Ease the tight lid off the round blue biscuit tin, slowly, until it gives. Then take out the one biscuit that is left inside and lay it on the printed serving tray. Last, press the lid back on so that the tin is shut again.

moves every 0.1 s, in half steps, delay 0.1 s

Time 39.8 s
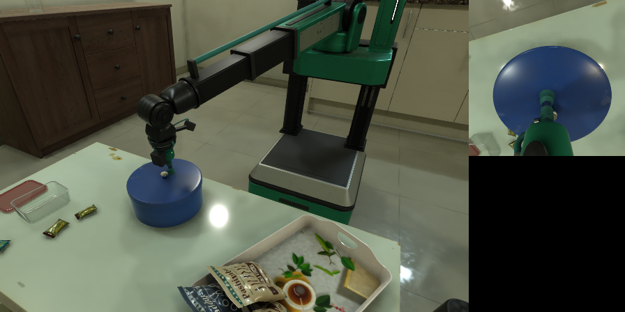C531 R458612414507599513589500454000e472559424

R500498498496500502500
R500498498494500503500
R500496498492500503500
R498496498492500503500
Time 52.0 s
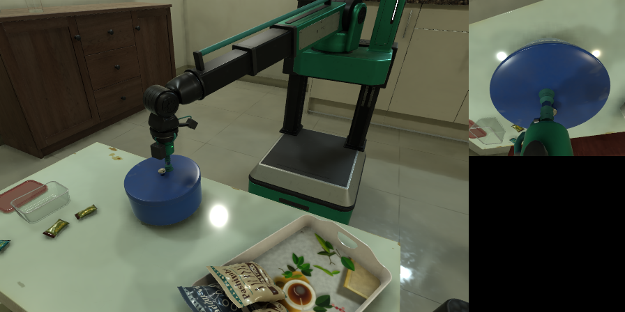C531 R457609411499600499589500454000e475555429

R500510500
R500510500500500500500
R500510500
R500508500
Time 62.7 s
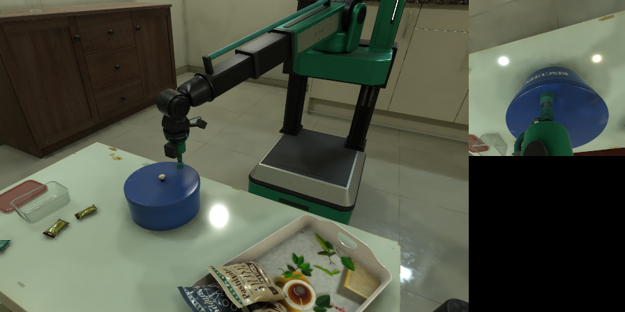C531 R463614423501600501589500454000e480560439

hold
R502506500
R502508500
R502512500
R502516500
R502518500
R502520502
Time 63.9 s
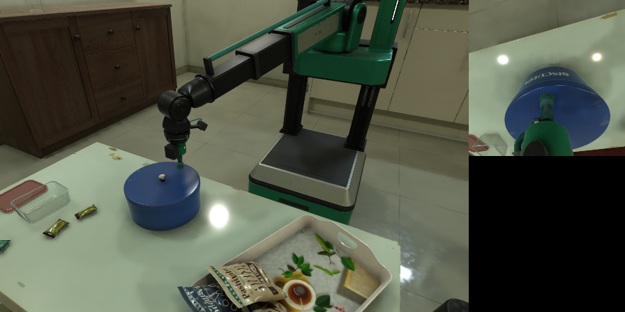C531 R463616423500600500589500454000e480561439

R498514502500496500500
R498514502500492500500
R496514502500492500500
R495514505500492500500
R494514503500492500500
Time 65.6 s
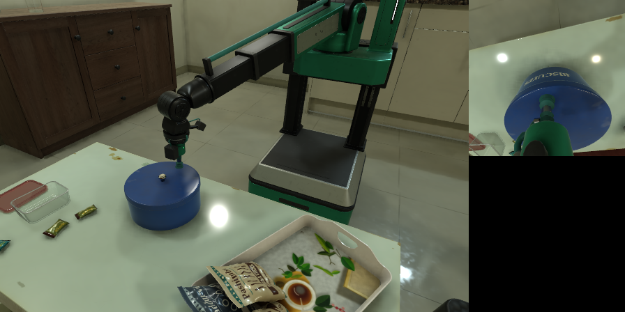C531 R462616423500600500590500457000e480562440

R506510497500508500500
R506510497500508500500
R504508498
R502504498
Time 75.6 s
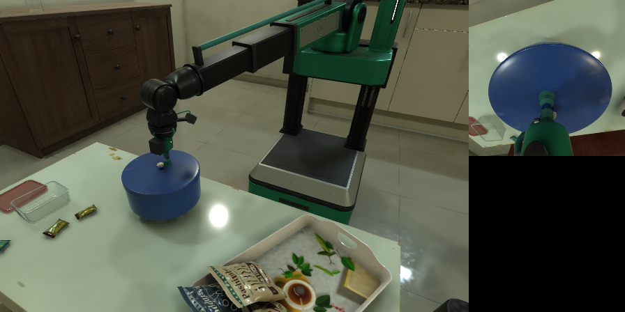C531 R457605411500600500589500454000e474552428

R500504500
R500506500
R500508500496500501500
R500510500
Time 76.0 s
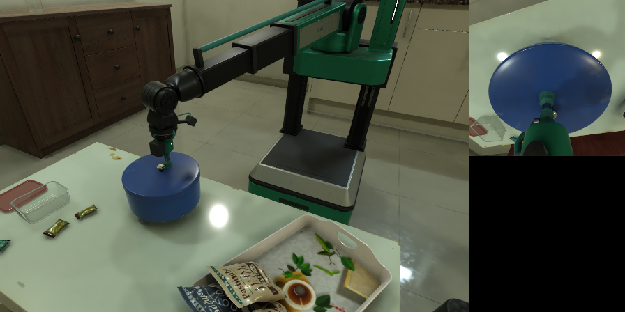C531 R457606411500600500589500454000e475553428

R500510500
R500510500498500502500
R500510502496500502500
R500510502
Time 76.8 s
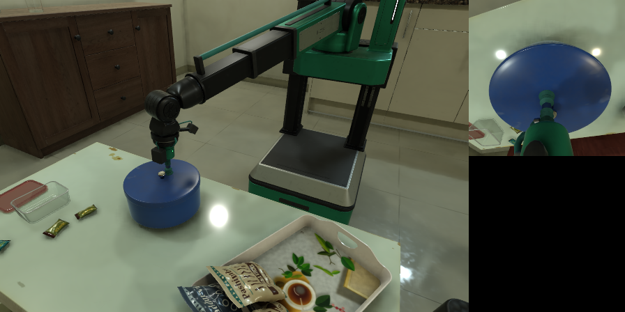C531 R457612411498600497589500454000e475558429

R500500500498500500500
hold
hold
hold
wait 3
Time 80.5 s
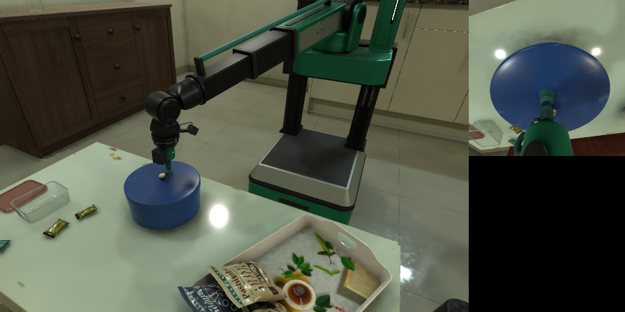C531 R457613411498600496589500454000e475559430

hold
hold
hold
hold
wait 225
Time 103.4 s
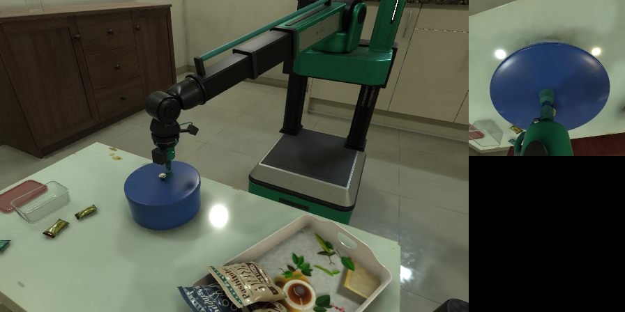C531 R457613411498600496589500454000e475559430

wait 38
R500502500504500498500
R500506500506500497500
R500510498504500498500
R500512500
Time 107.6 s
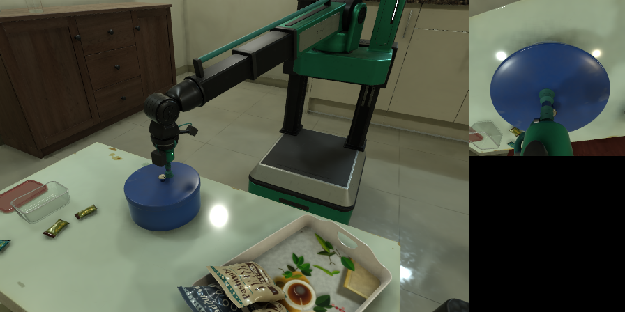C531 R457614411499600499589500454000e475560429

R500514500
R500518500
R500520500
R500520500
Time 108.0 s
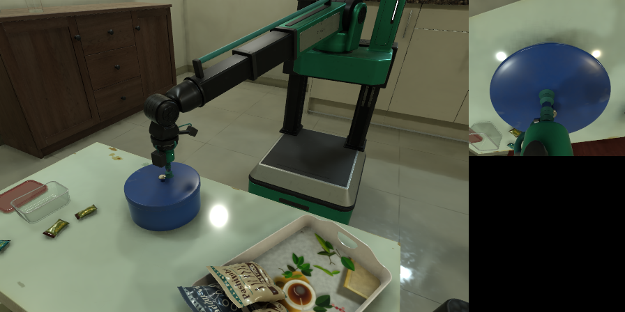C531 R457614411499600499589500454000e474560428

hold
R500502500
R500432500
R500346498502500500500
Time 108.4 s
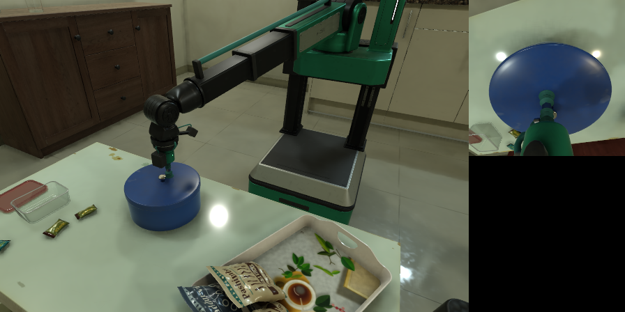C531 R457613411500600499589500454000e475561428

R502296498
R502364500
R500468500
R498540500
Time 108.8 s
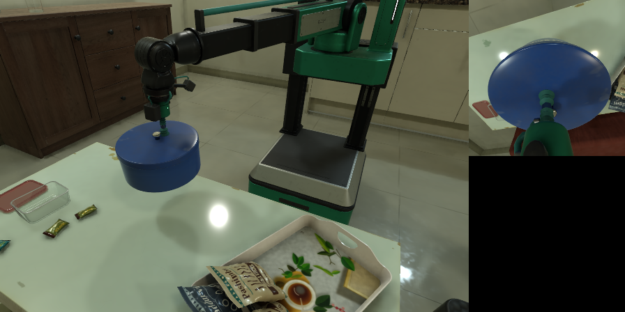C531 R457582411500600500589500454000e475532428

R498562500
R500562502
R500558500
R500542500
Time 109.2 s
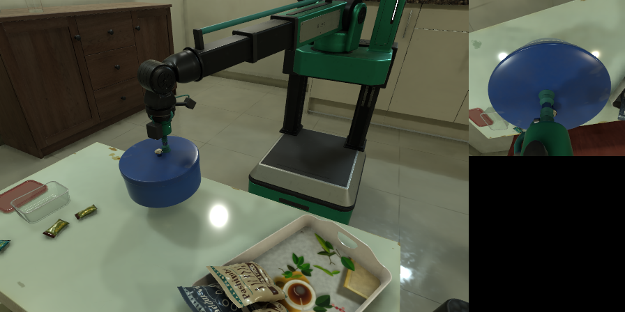C531 R457595411500600500589500454000e475542428

R502530500
R502514500
R500502500
hold
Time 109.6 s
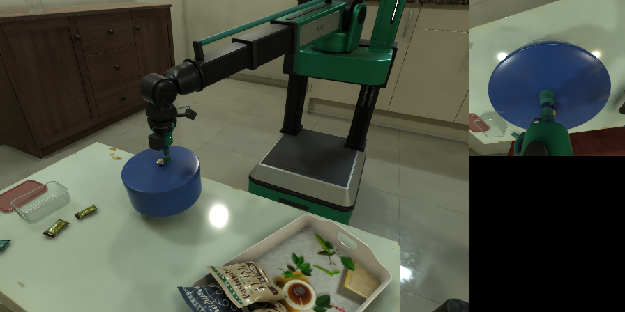C531 R457601410500600500589500454000e475549428

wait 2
R502496500
R504496499
R510496497
R513496494
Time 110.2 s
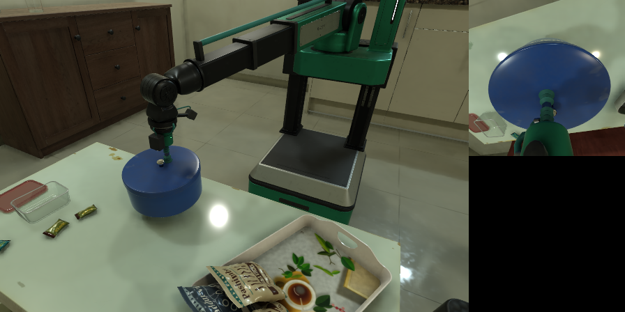C531 R457601410500600500589500454000e475549428

R517496492
R519496490
R523496489
R526498487
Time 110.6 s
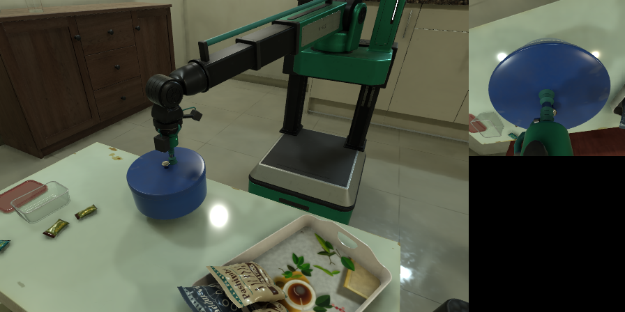C531 R461601408500600500589500454000e478549426

R532496486
R534496484
R536496483
R538498481
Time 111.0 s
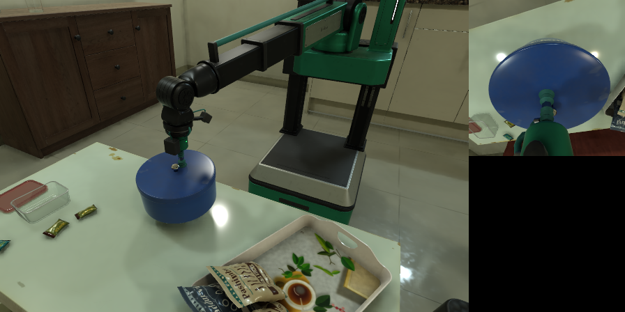C531 R468601405500600500589500454000e484549424

R542498481
R542498481
R542498481
R544498478
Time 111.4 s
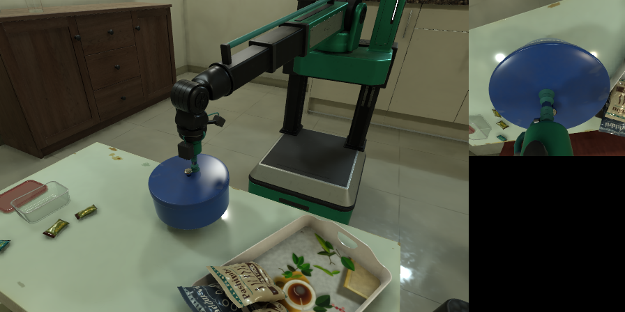C531 R477602401500600500589500454000e492549420

R544500478
R546502478
R542502479
R542502479
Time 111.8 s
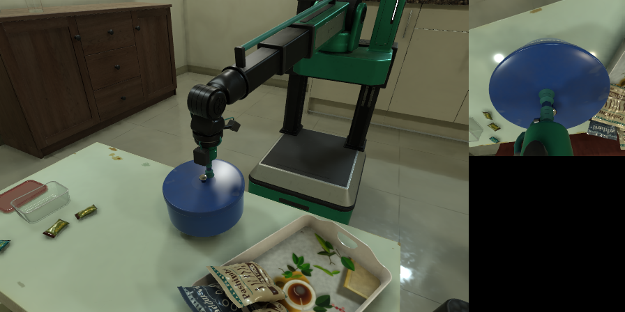C531 R487603396500600500589500454000e501550416

R540506481
R536508481
R532510482
R528514486
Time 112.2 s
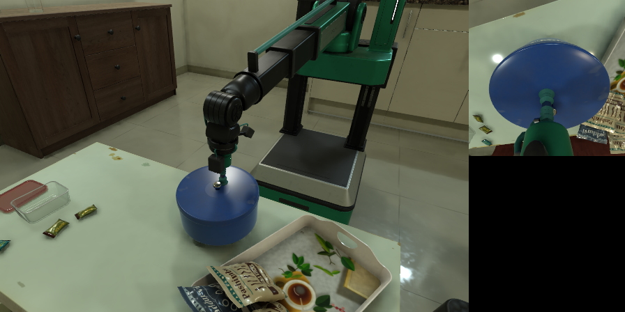C531 R495605391500600500589500454000e508552413

R523520489
R515524492
R508522497
R504518499
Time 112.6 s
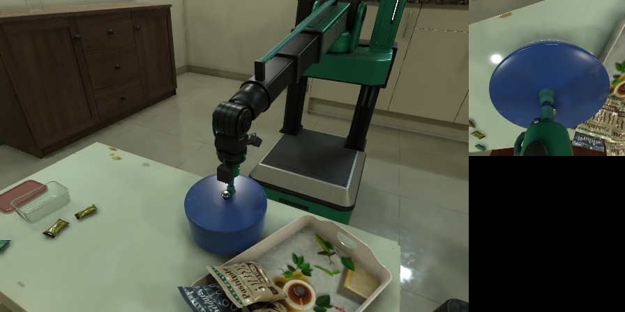C531 R500610389500600500589500454000e512556410

R502514500
R500514500
R500510500
R500508500502500500530
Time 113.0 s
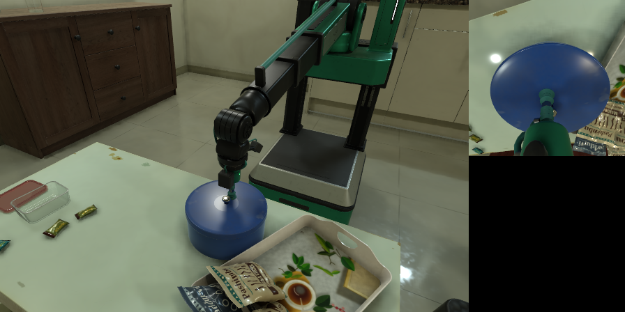C531 R500614389500600499589500454000e513559410

hold
hold
hold
hold
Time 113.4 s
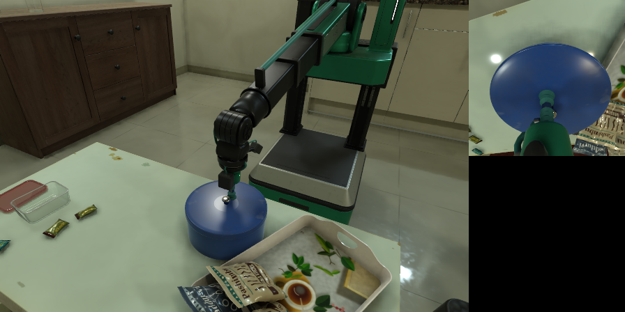C531 R500614389500600500589500454040e513560410

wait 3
R500498500
R500496500
R500492500
R502488498
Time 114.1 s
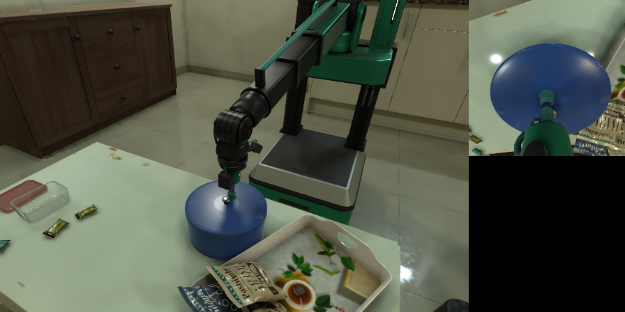C531 R500614389500600500589500454040e513560410

R501484496
R503480494
R505478489
R506476485
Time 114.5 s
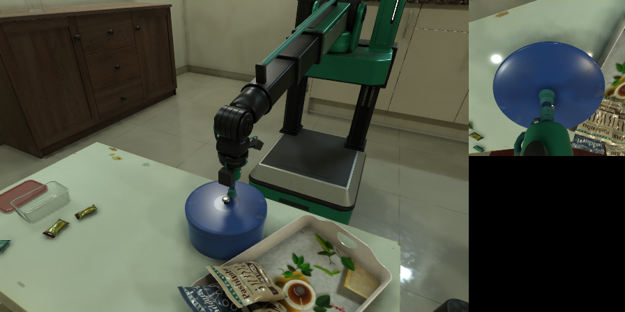C531 R500610388500600500589500454040e513557409

R508476481
R509480477
R512486470
R514490468
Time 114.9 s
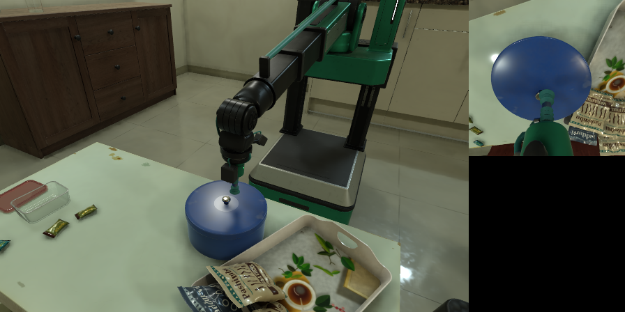C531 R502605384500600500589501454040e515553405

R514496466
R514502466
R514508466
R514512468
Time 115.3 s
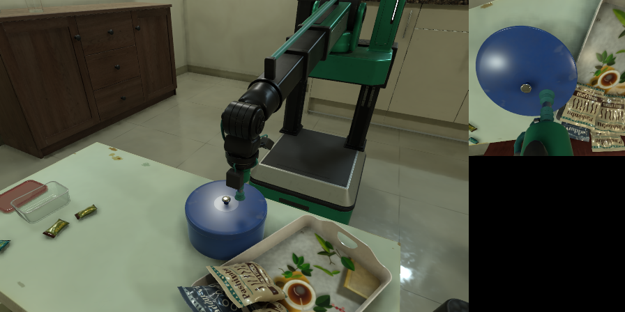C531 R505605377500600500589501454040e517552398

R512516470
R511520474
R508522481
R506524485500500498460
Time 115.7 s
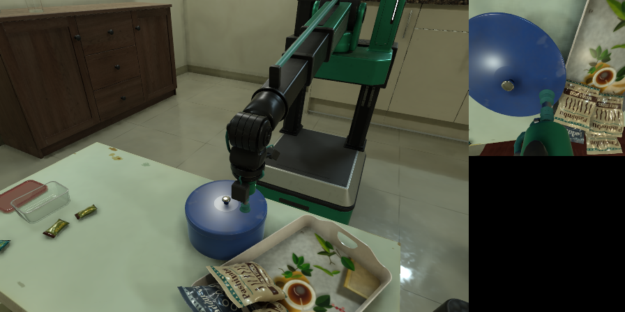C531 R508608370500600500589501454040e519555392

R505524489
R503522494
R502516498
R500514498
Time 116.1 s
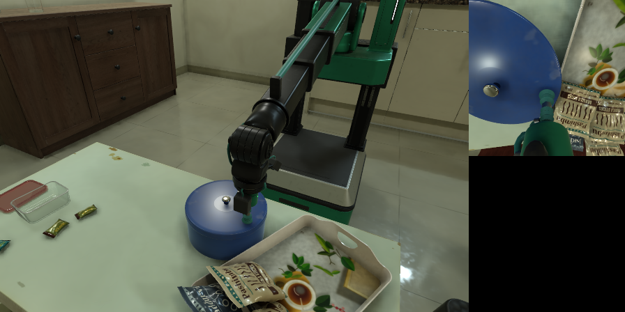C531 R509613368500600500589500454000e520560390

R500510498
R500508500
hold
hold
R500504500
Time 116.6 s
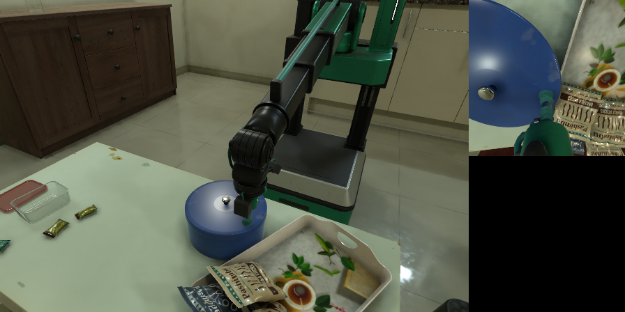C531 R509614368500600501589500454000e520561389

R500502500498500500500
R500500500
R500498498
R502496498
hold
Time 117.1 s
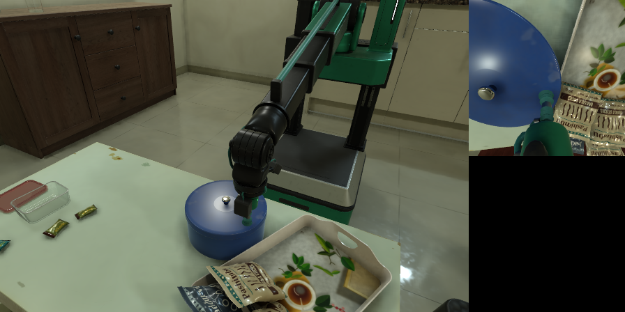C531 R509614368500600500589500454000e520561390

R502498498
R501500496
hold
R502500498
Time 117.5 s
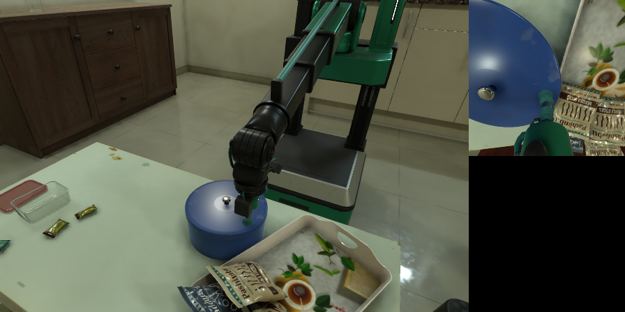C531 R509614367500600500589500454000e520560389

hold
hold
R500498498498500498500
hold
R500498500498500498500
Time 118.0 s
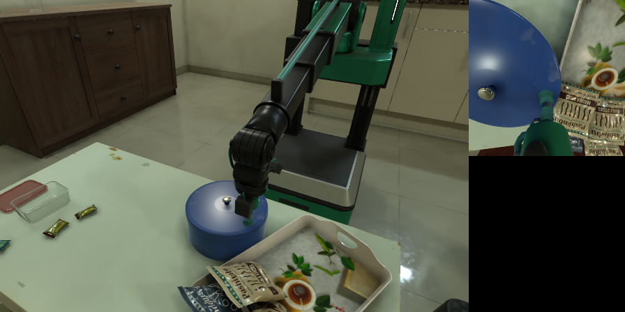C531 R510614367500600500589499454000e520560389

hold
R500500500498500498500
R500500500
R500498500498500498500
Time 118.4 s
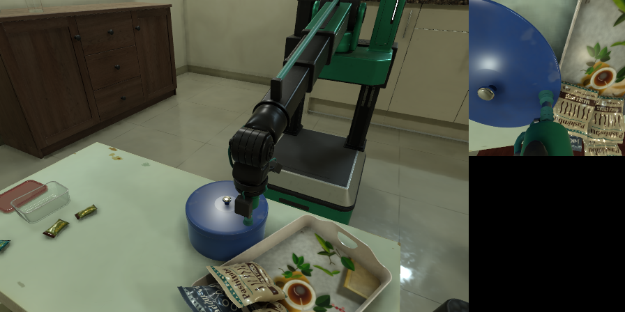C531 R510613367501600499589498454000e520560389

hold
R500498500498500498500
R500498500498500498500
R500498498498500498500
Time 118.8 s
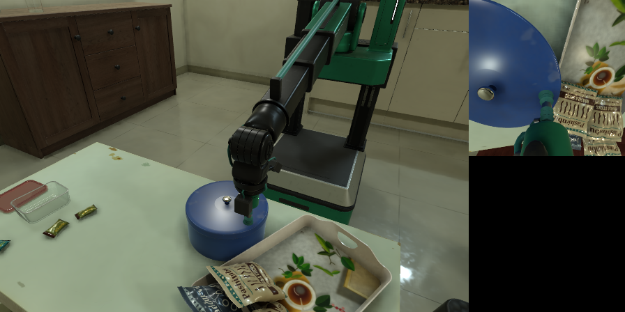C531 R510613367502600498589497454000e520560390

R500500498498500498500
R500500500498500498500
R502498500498500498500
R502498500498500498500
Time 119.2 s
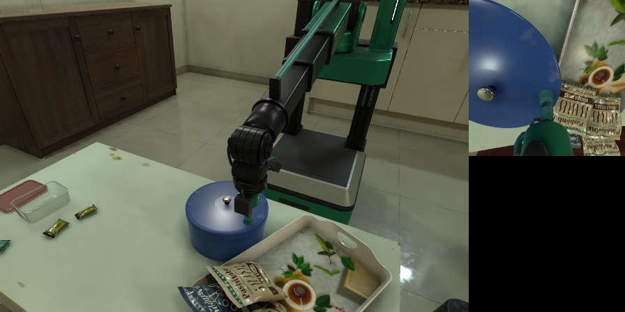C531 R510613367503600497589496454000e519559390

R500498500498500498500
R500498500498500498500
hold
R500500500498500498500
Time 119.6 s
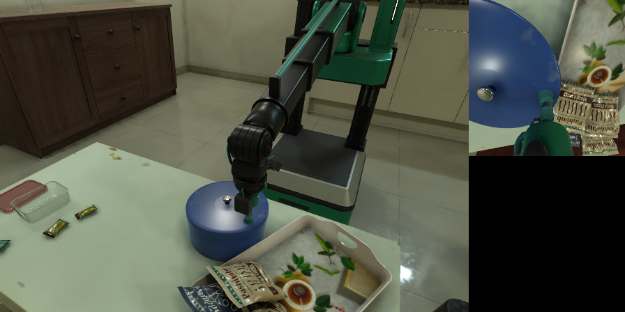C531 R510612367503600496589495454000e519559391

R500498500
R500498500498500498500
hold
R500498498498500498500
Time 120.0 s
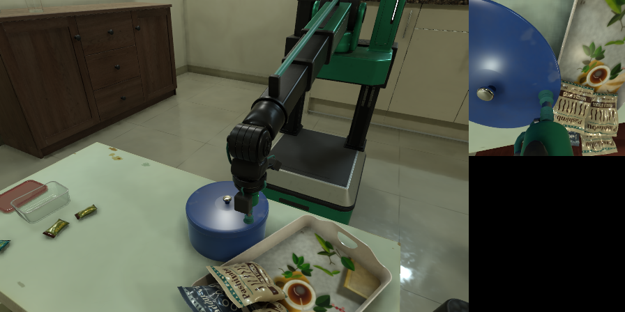C531 R510612367504600495589494454000e519559391

hold
R500498500498500498500
R502498500498500498500
R502498500498500498500
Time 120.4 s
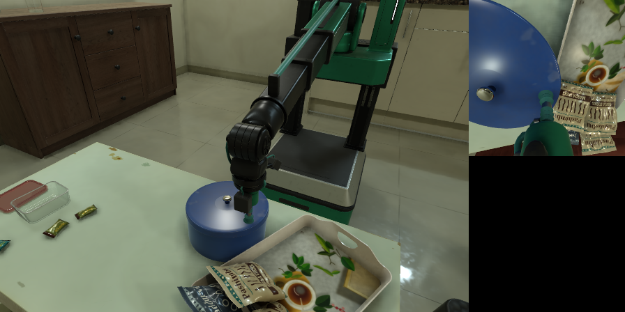C531 R510612367505600494589493455000e519558391

R500500498498500498500
R500500498498500498500
R500498500498500498500
R500498500498500498500
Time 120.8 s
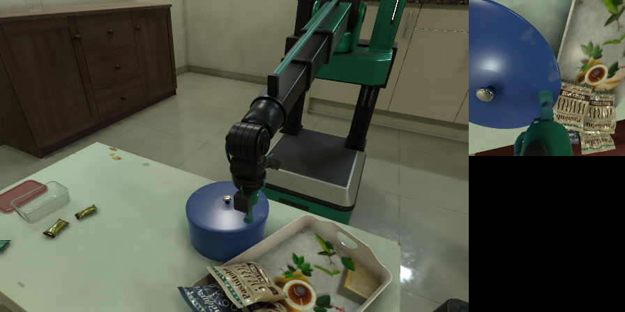C531 R510612367506600493589492455000e518558392

R500498500498500498500
R500500500498500498500
R502498500498500498500
R502498500498500498500
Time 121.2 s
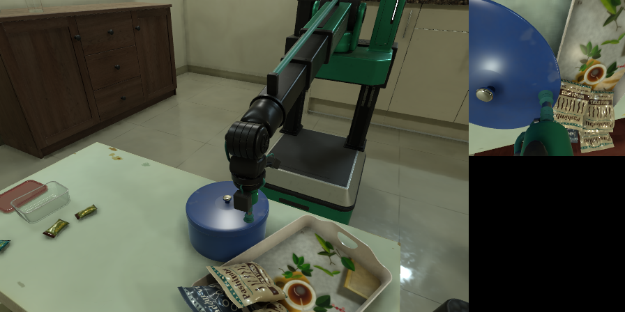C531 R510611367506599492589491455000e518558392

hold
R500500498498500498500
hold
R500500500
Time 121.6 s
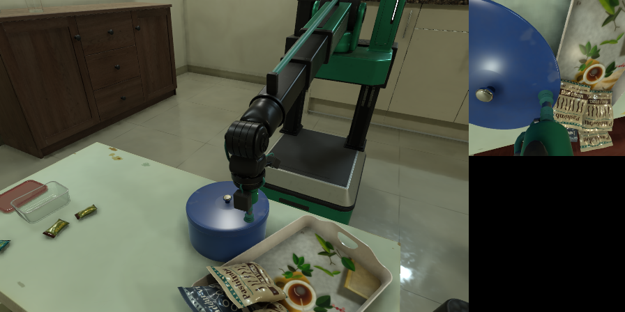C531 R510611367507599491589490455000e518558393

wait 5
R500498500500500500500
hold
R500498498
R500496500502500502500
R500496500
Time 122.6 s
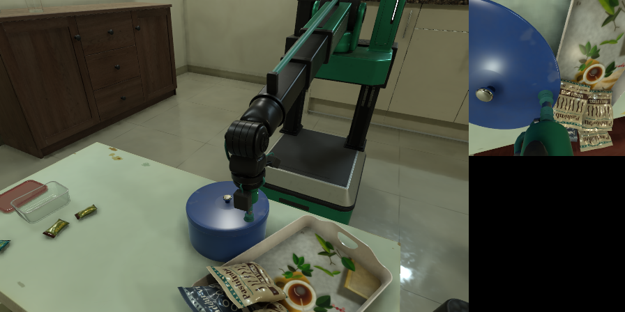C531 R510611367507599491589490455000e518558393

R500496500502500502500
R498496500502500502500
R500496500502500502500
R500494500502500502500
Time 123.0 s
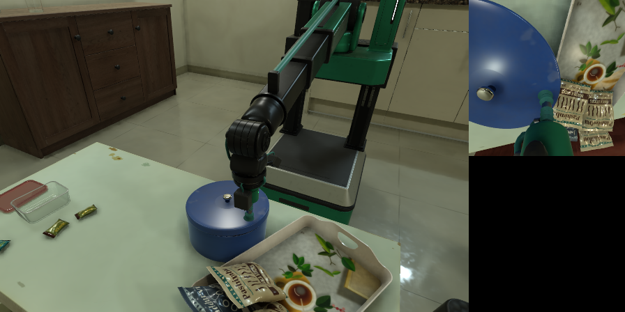C531 R510610367506600493589492455000e518557392

R500494500504500503500
hold
R500496500502500502500
R498494500502500502500
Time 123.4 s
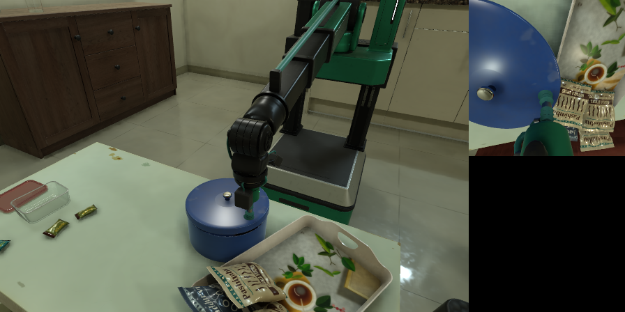C531 R510609366504600495589494454000e519556391

R498494500504500503500
R500496502
R500494502502500502500
R500494500502500502500
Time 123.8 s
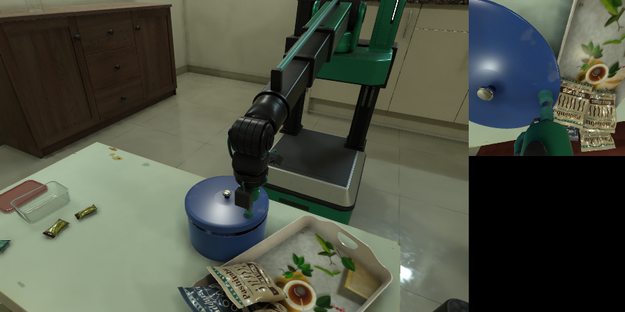C531 R510608367502600497589497454000e520555390

R500496500504500501500
R500496500
R500496500502500502500
hold
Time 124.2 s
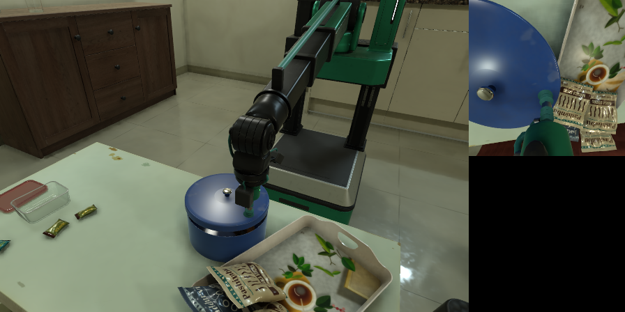C531 R510607367501600499589498454000e520554389

R500498500502500502500
hold
hold
R502498500
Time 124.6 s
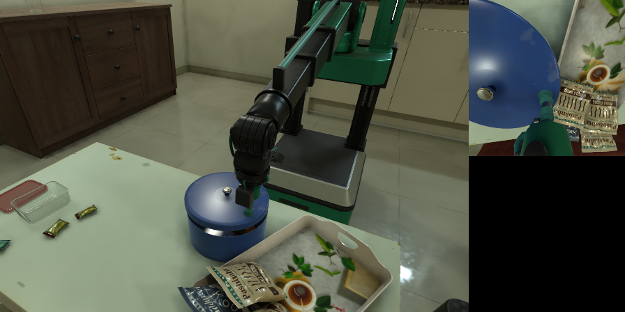C531 R510607367500600500589500454000e520554389

hold
R500498500
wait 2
R498498500
R496498501
R492498503
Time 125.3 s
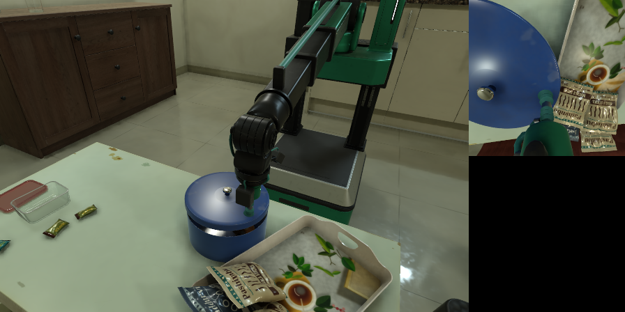C531 R510607367500600500589500454000e520554389

R489498505
R485496508
R481496510
R475496513
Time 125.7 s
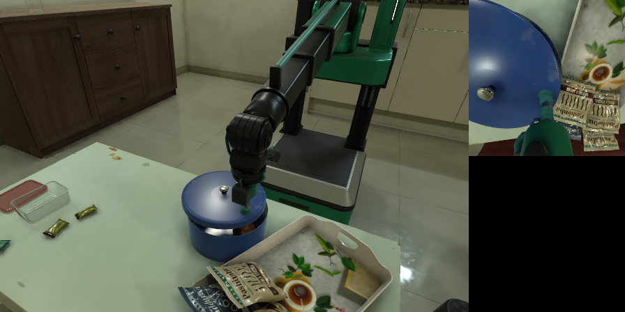C531 R508606368500600500589500454000e518554390

R472494514
R470494514
R466494516
R462494521
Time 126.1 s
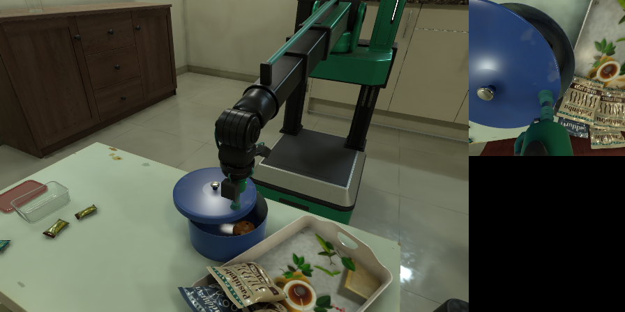C531 R502605371500600500589500454000e513553392

R460494521
R458494521
R454492522
R455492524500500502500
